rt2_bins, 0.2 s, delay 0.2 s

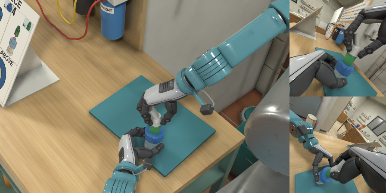R 449 -12 130, 0 0 -100, 71 71 0, 18, tips 16 29 124, 24 60 125, 5 64 125. L 452 -14 40, 0 -94 -34, -100 0 0, 35, tips 17 -19 125, 22 -68 125, 4 -71 125. Base. Camera -41 491 993, 49 -45 -74, -61 -79 8

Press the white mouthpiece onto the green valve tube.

0 128 128 126 128 128 128 246 128 125 130 128 129 129 128 129 129 128 128 128 128 128 128 202 128 128 128 127 127 128 128 128 128 128 128 128
